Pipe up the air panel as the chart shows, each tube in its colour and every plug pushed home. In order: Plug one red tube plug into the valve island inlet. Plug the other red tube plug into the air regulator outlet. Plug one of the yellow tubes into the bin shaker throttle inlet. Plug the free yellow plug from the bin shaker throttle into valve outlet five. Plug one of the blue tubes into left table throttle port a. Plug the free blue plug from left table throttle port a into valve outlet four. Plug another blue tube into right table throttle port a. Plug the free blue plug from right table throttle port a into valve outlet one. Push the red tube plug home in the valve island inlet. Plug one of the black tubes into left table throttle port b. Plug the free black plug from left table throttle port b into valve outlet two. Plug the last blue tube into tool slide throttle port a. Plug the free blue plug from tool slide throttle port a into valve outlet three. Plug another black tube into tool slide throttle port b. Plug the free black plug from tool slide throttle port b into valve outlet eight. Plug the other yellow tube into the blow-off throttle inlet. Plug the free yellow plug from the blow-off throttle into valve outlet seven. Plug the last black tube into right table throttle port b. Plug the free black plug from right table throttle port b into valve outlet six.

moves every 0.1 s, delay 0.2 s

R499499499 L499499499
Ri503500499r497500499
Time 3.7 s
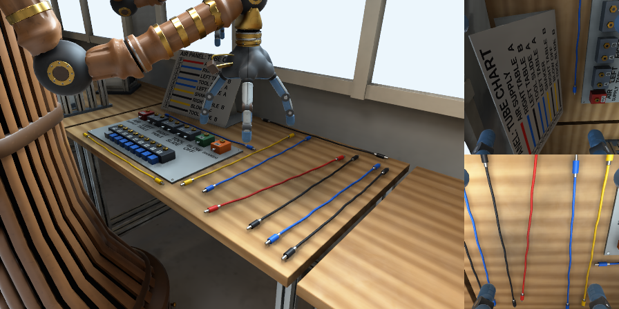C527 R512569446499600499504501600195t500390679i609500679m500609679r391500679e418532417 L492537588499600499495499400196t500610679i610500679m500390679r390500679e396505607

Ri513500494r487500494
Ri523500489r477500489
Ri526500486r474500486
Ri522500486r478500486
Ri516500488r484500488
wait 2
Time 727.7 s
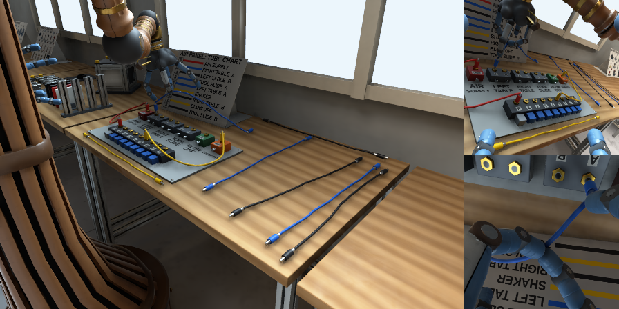C527 R439590587522598502488501599000t500491665i576500679m500508666r384500677e430529482 L337564544598498518504405468196t500610679i610500679m500391679r391500679e287495455

hold
hold
hold
hold
hold
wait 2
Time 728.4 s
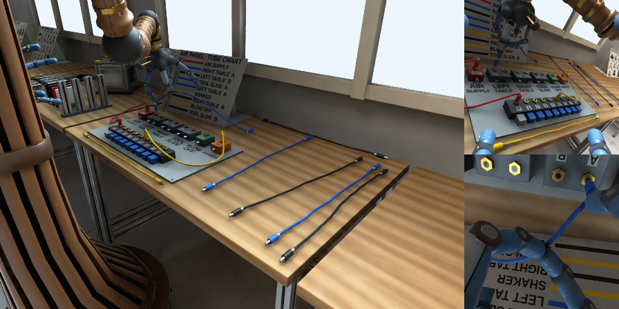C527 R439590587522598502488501599000t500491665i576500679m500508666r384500677e430529482 L337564544598498518504405468196t500610679i610500679m500391679r391500679e287495455

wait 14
R500496499
R500492499
R501491499
R501492499
R501495498
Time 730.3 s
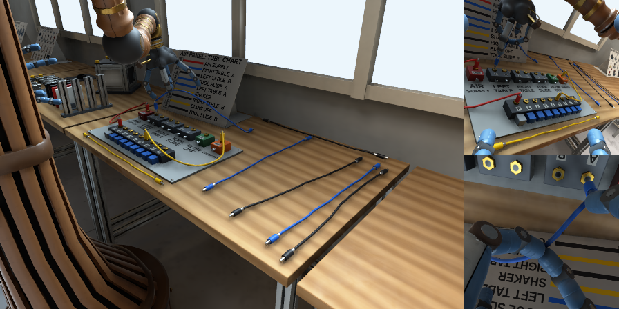C527 R439588587522598502487501599000t500491665i576500679m500508666r384500677e430529482 L337564544598498518504405468196t500610679i610500679m500391679r391500679e287495455

hold
hold
hold
hold
hold
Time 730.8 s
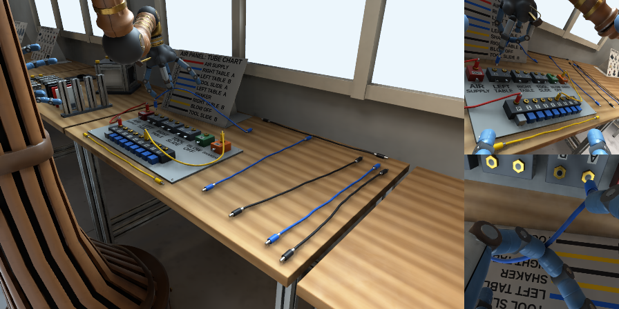C527 R440586587522598502488501599000t500491665i576500679m500508666r384500677e430529482 L337564544598498518504405468196t500610679i610500679m500391679r391500679e287495455

Ri504500500r498500499
Ri508500500r495500497
Ri509500499r493500496
Ri509500499r493500496
Ri509500499r493500496
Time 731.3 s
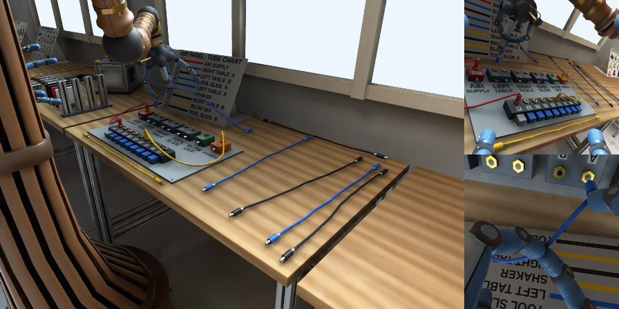C527 R440586587522598502488501599000t500491665i580500679m500508666r382500675e430529482 L337564544598498518504405468196t500610679i610500679m500391679r391500679e287495455

Ri509500499r493500496
Ri509500499r493500496
Ri509500498r494500496
Ri509500498r495500496
Ri509500498r495500496
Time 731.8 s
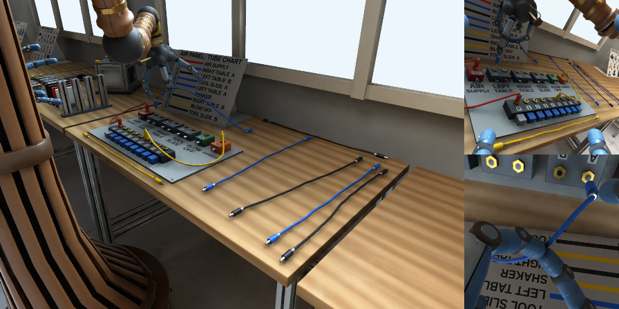C527 R440586587522598502488501599000t500491665i593500678m500508666r371500669e430529482 L337564544598498518504405468196t500610679i610500679m500391679r391500679e287495455

Ri509500498r494500496
Ri509500497r493500495
Ri509500497r494500495
Ri509500497
R498499495500499501500i509500497
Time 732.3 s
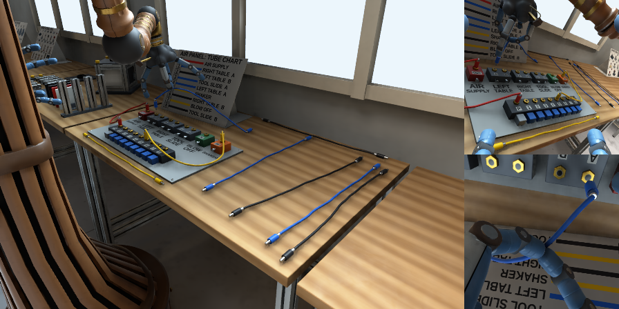C527 R440586587522598502488501599000t500491665i606500675m500508666r363500663e430529482 L337564544598498518504405468196t500610679i610500679m500391679r391500679e287495455

R497498489500497502500i509500496
R495497483499496502500i509500496r499500499
R494497479499496503500i509500496
R493498478499495503500i507500497
R493499479499495503500i506500497
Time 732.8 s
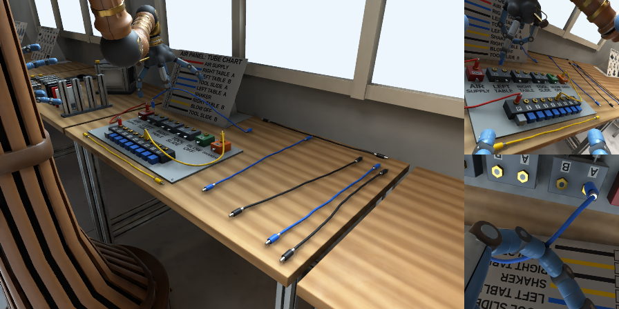C527 R438586582519598502483501599000t500491665i619500670m500508666r361500661e429530478 L337564544598498518504405468196t500610679i610500679m500391679r391500679e287495455

R493499480499495503500i505500498
R493499480499495504500
R493499480499495504500i503500499
R494499479499496503500i503500499
R494500478499495503500i503500499
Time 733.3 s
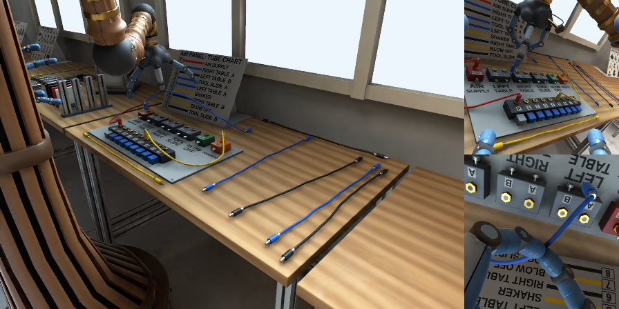C527 R433585571513599503473500596000t500491665i628500666m500508666r361500661e428534468 L337564544598498518504405468196t500610679i610500679m500391679r391500679e287495455

R494501478499495503500i503500499
R493502476498495502500i503500499
R492503474498495502500i503500499
R492503474499494502500i503500498
R492504475499494502500i503500498
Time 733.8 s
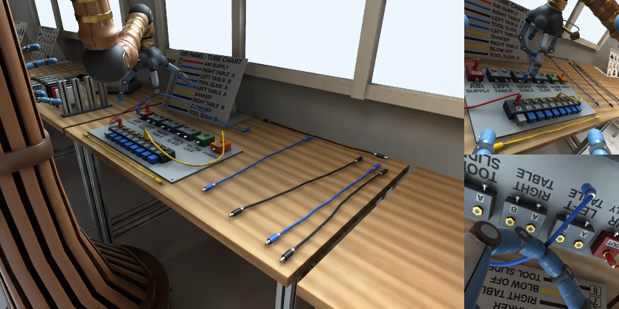C527 R429586559508600502464501593000t500491665i633500664m500508666r361500661e425536457 L337564544598498518504405468196t500610679i610500679m500391679r391500679e287495455

R492504476498495502500i503500498
R492505477498495502500
R493506479499494503500
R494506482499494503500i503500499
R497506487499495502500
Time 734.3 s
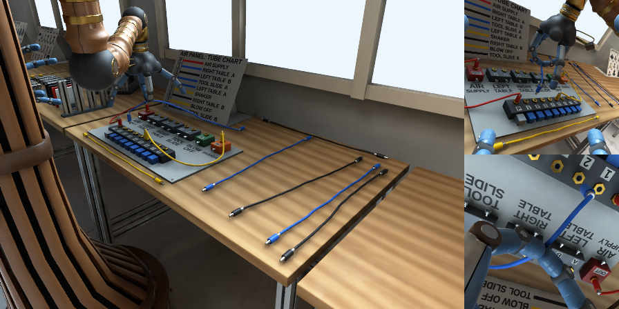C527 R424588546503600501455501589000t500491665i636500663m500508666r361500661e422537445 L337564543598498518504405468196t500610679i610500679m500391679r391500679e287495455

R498506491499496502500i503500499
R499506494i502500499
R500506496499499500500
R500506498
R500505499
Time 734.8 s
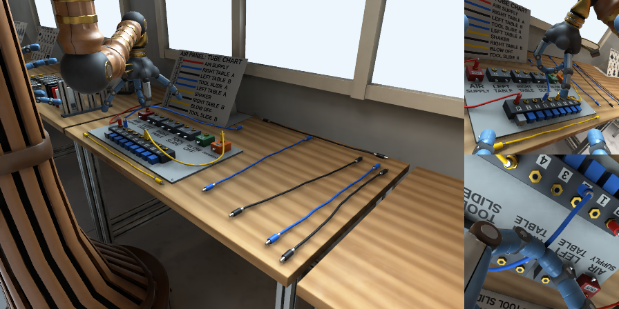C527 R422591541500600499448501586000t500491665i640500661m500508666r361500661e420537438 L337564543598498518504405468196t500610679i610500679m500391679r391500679e287495455

R500504499
R501503499
R501502499
hold
hold
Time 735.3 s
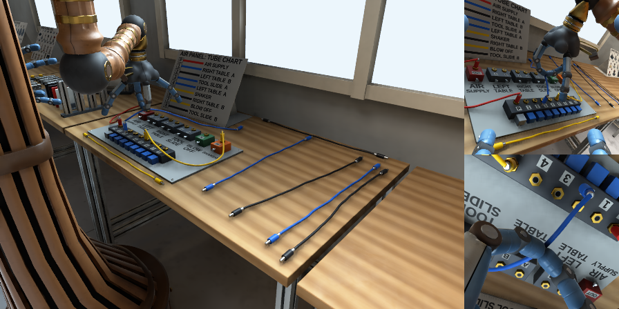C527 R422594540500600499448501585000t500491665i640500661m500508666r361500661e420537438 L337564543598498518504405468196t500610679i610500679m500391679r391500679e287495455

hold
hold
hold
R501500501
hold
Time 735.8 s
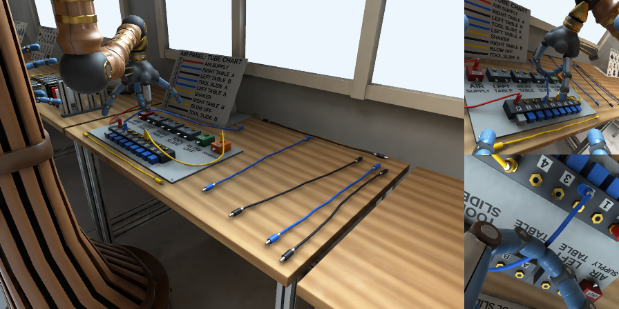C527 R422594540500600499448501585000t500491665i640500661m500508666r361500661e420537438 L337564543598498518504405468196t500610679i610500679m500391679r391500679e287495455

hold
hold
hold
hold
hold
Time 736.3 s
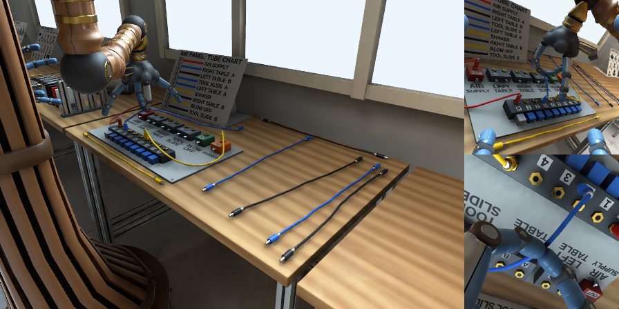C527 R422594541500600499448501585000t500491665i640500661m500508666r361500661e420537438 L337564543598498518504405468196t500610679i610500679m500391679r391500679e287495455

hold
hold
hold
hold
hold
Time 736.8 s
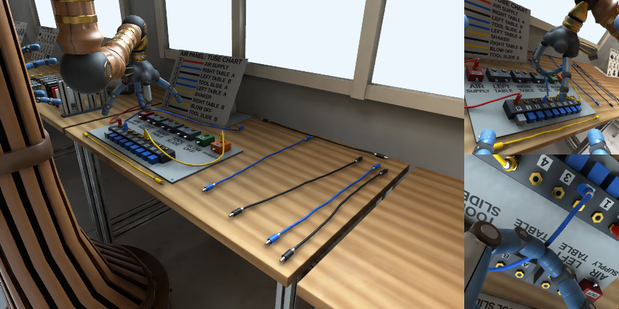C527 R422594540500600499448501585000t500491665i640500661m500508666r361500661e420537438 L337564543598498518504405468196t500610679i610500679m500391679r391500679e287495455

hold
R501501500
R502503500
R503503501
R503503501
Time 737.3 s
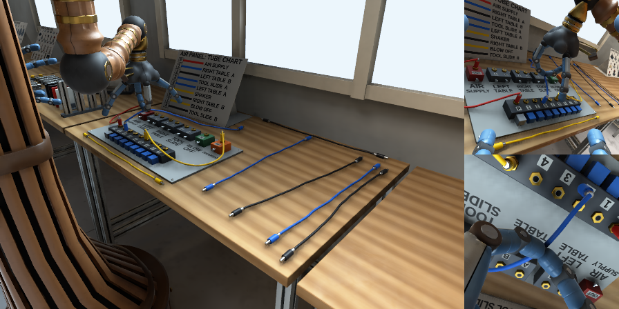C527 R422594541500600499448501585000t500491665i640500661m500508666r361500661e420537438 L337564543598498518504405468196t500610679i610500679m500391679r391500679e287495455

R503503502
R503504502
R503504502
R503504501
R504504501
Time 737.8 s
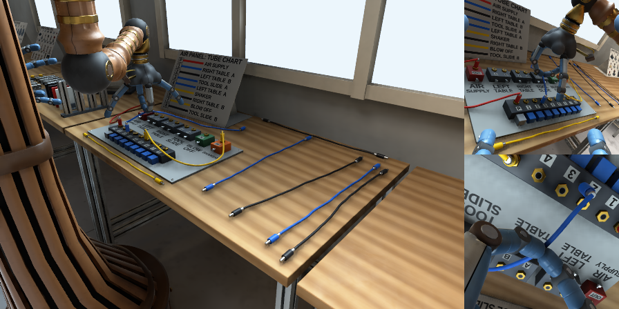C527 R424597542500600499448501585000t500491665i640500661m500508666r361500661e421537439 L337564543598498518504405468196t500610679i610500679m500391679r391500679e287495455

R505504502
R506504503
R505504503
R505504503
R505505502
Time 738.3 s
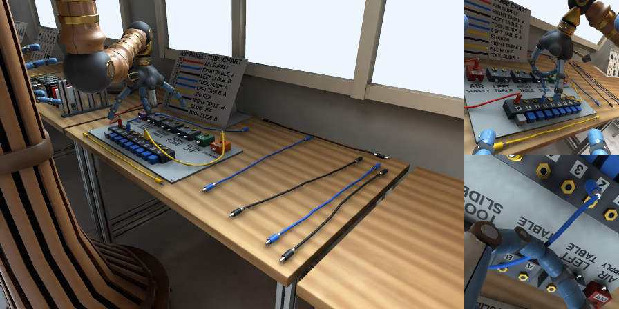C527 R426599543500600499448501585000t500491665i640500661m500508666r361500661e421537440 L337564543598498518504405468196t500610679i610500679m500391679r391500679e287495455

R505505502
R505505502501500500500
R505505502
R504506501
R504506502
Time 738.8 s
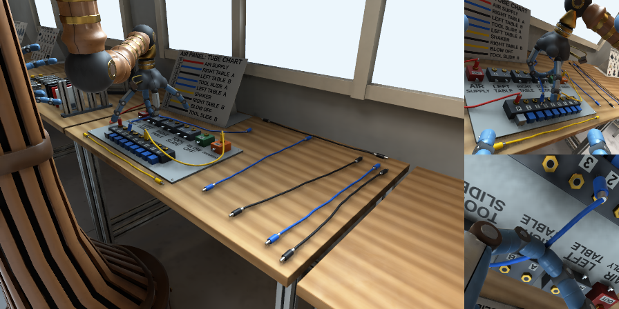C527 R428602545500600499448501585000t500491665i640500661m500508666r361500661e421537441 L337564543598498518504405468196t500610679i610500679m500391679r391500679e287495455

R503506502
R503506501
R503506501
R502506501
R502507501
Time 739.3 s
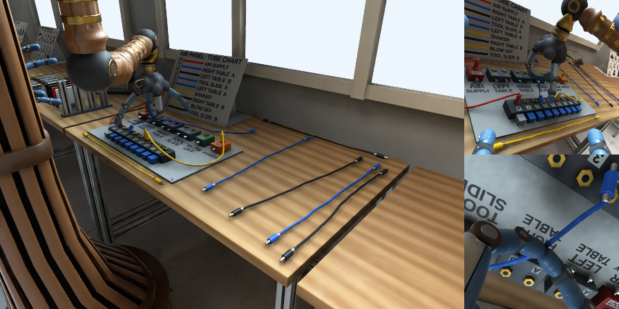C527 R430605546500600499448501585000t500491665i640500661m500508666r361500661e422537442 L337564543598498518504405468196t500610679i610500679m500391679r391500679e287495455

R502508500
R503507500
R502507500
R502506500
R501504500
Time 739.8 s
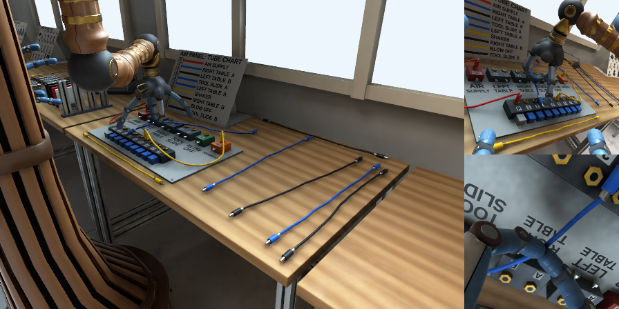C527 R431609546500600499448501585000t500491665i640500661m500508666r361500661e422537443 L337564543598498518504405468196t500610679i610500679m500391679r391500679e287495455

hold
hold
hold
hold
hold
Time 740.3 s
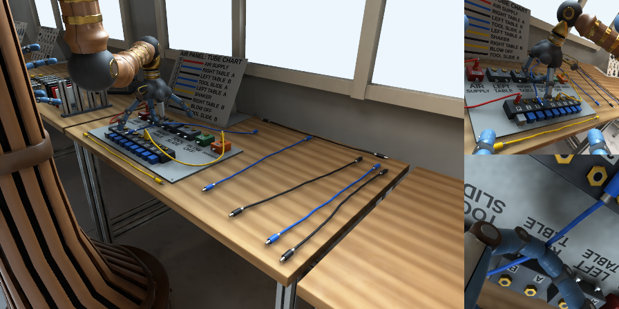C527 R431611546500600499448501585000t500491665i640500661m500508666r361500661e422537443 L337564543598498518504405468196t500610679i610500679m500391679r391500679e287495455

Rt500497497i506500496m500504496r493500496
Rt500490496m500511495
Rt500487496m501514495r494500497
Rt500490499i501500500m500511499
Rt500497501m500504502
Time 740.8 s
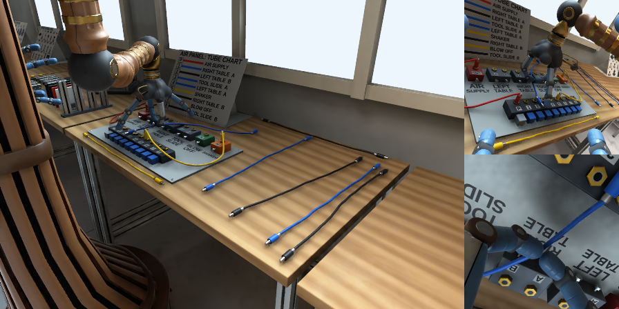C527 R431611546500600500448501585007t500486662i645500657m500513661r355500657e422537443 L337564543598498518504405468196t500610679i610500679m500391679r391500679e287495455

Rt500501502
R501500500t500502501m500498502
hold
Rt500501500
hold
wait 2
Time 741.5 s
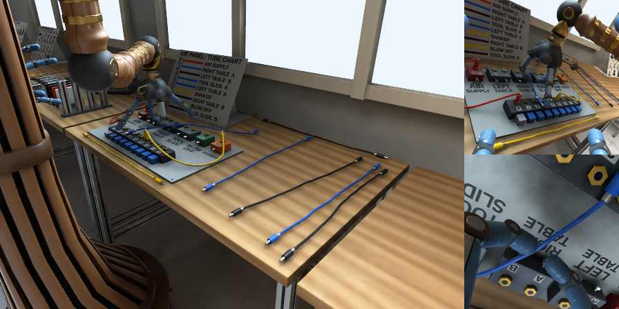C527 R431611547500600500448501585018t500481663i646500658m500519663r354500657e422537443 L337564543598498518504405468196t500610679i610500679m500391679r391500679e287495455

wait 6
R499498498
R496496497
R492495495
R489495493
R489497492
R490498493
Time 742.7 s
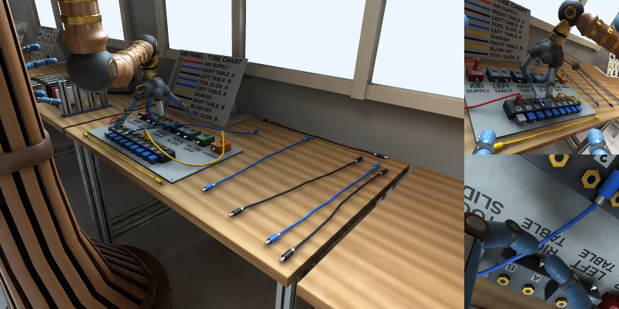C527 R429609546500600500448500585018t500481663i646500658m500519663r354500657e422537442 L337564543598498518504405468196t500610679i610500679m500391679r391500679e287495455

R490499493
R490500493
R490500492
R490500492
R489500492
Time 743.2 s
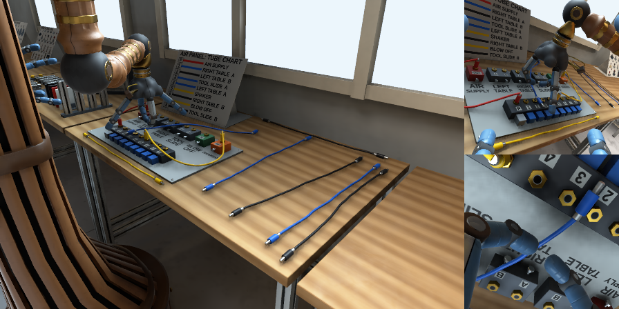C527 R423608542501600500448501585018t500481663i646500658m500519663r354500657e420537438 L337564543598498518504405468196t500610679i610500679m500391679r391500679e287495455

R490501493
R492501494
R495500496
R498500498
R500500500
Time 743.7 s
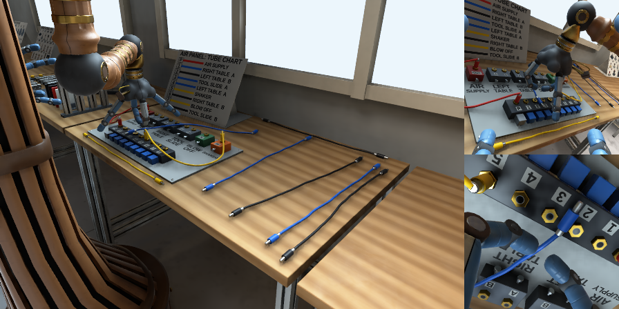C527 R418609538500600500448501585018t500481663i646500658m500519663r354500657e419537434 L337564543598498518504405468196t500610679i610500679m500391679r391500679e287495455

hold
hold
R500501500500501500500
R499503501500502500500
R498505503500503500500
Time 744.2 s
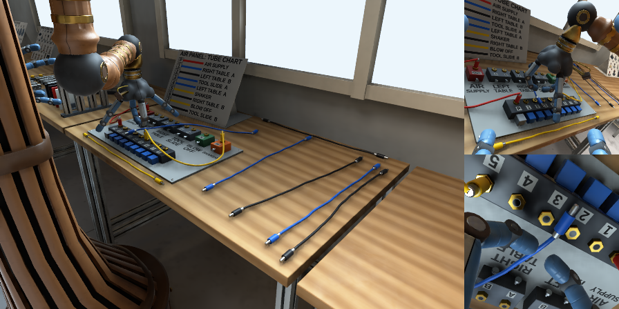C527 R417609538500600500448501585018t500481663i646500658m500519663r354500657e419537434 L337564543598498518504405468196t500610679i610500679m500391679r391500679e287495455

R498505503500503500500
R499505502500503500500
R500505501500503501500
R501505500500502501500
R501505499500501500500
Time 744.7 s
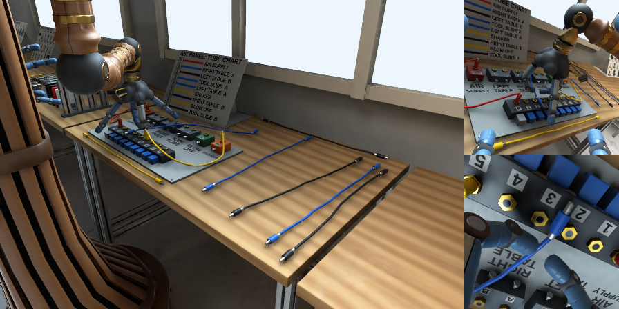C527 R416611539501600499453501588018t500481663i646500658m500519663r354500657e419537436 L337564543598498518504405468196t500610679i610500679m500391679r391500679e287495455

R500504498
R500504499
hold
R501501500
hold
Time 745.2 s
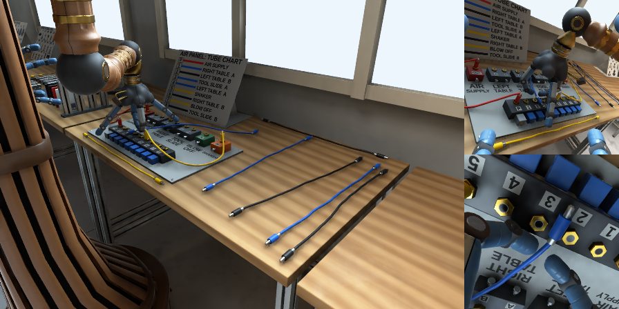C527 R416614539500600499454501589018t500481663i646500658m500519663r354500657e419537436 L337564543598498518504405468196t500610679i610500679m500391679r391500679e287495455

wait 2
Rt500505500m500495500
hold
Rt500505500m500495500
Rt500505500m500494500
Rt500505500m500495500
Rt500505500m500494500
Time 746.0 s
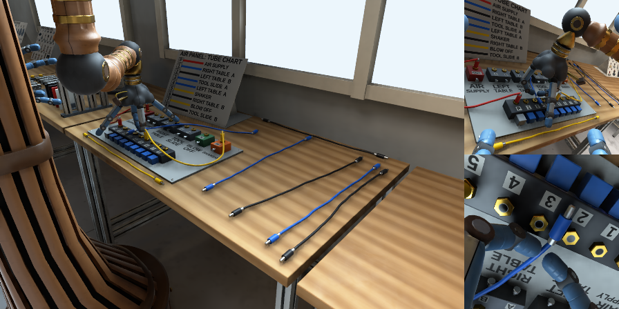C527 R416614539500600499454501589009t500486663i646500658m500514663r354500657e419537436 L337564543598498518504405468196t500610679i610500679m500391679r391500679e287495455

Rt500505500m500494500
Rt500505499m500493500
Rt500506499m500492500
Rt500504497i499500501m500494495r501500501
Rt500506495i495500504m500491493r505500504
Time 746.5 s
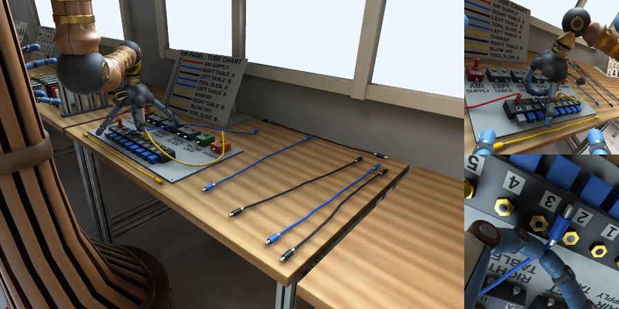C527 R416614539500600499454501589000t500491665i646500658m500509666r354500657e419537436 L337564543598498518504405468196t500610679i610500679m500391679r391500679e287495455

Rt500507494i493500506m500490492r507500506
Ri492500506r507500506
Ri492500506r508500506
Ri492500506r508500506
R501497500i492500505r508500506
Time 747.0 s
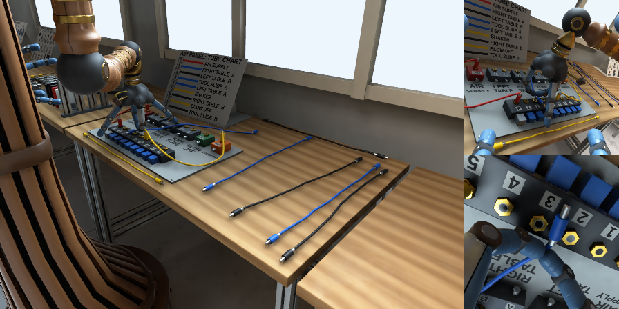C527 R416614539500600499454501589000t500492665i640500663m500509666r360500662e419537436 L337564543598498518504405468196t500610679i610500679m500391679r391500679e287495455

R501495500i492500505r508500505
R500493499i493500505r507500504
R500491499i492500504r504500502
R501489500i494500503r505500503
R501488501500501500500i498500501r506500503
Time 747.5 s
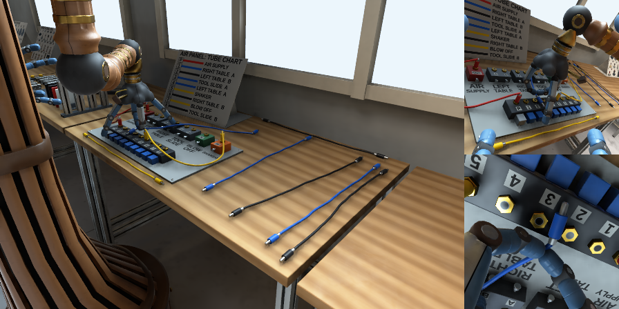C527 R416612539500600499454501589000t500491665i628500671m500509667r372500671e419537436 L337564543598498518504405468196t500610679i610500679m500391679r391500679e287495455

R502487500500502500500i498500501
R503485501500503500500
R504482504500504500500
R504481507500504500500
R504483510500504500500
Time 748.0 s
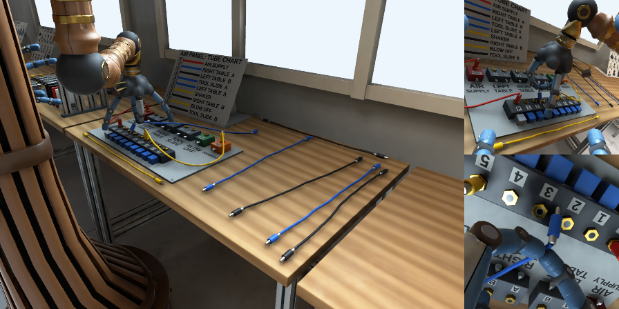C527 R416605539500600500456500590000t500491665i622500674m500509667r379500674e419537436 L337564543598498518504405468196t500610679i610500679m500391679r391500679e287495455

R505488512499506500500
R505493513499509500500
R505497516500511501500
R506498520500512501500
R507498524500513500500
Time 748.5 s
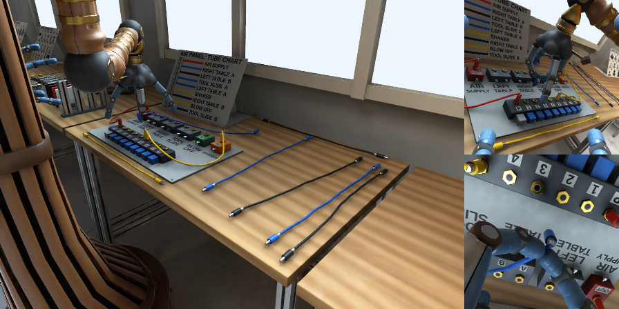C527 R418597545501600499467501594000t500491665i621500675m500509667r379500674e421537442 L337564543598498518504405468196t500610679i610500679m500391679r391500679e287495455

R506498527500514500500
R506498529501514500500
R506498530501513500500
R506498530500513500500
R506498528500514500500
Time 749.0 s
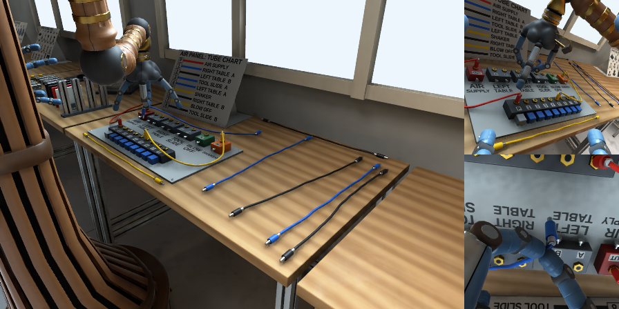C527 R421597558500600499492501600000t500491665i621500675m500509667r379500674e425536456 L337564544598498518504405468196t500610679i610500679m500391679r391500679e287495455

R505499525501513500500
R504499521501512500500
R503499518501510500500
R503500516501509500500
R503501515501509500500
